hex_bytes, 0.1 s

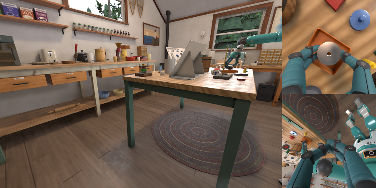R 1351 -127 983, -54 84 -5, 30 13 -95, 0, tips 0 -4 145, 12 3 146, -12 3 146. L 887 96 1203, -5 95 32, 99 1 13, 45, tips 0 32 146, 12 -29 146, -12 -30 146. Base. Camera 936, 0 29 96, 100 2 0

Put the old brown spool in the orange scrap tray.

800800800800800800FFF8008008008008008008008008007E9801852800800800C30800800800800800800800800800800800800
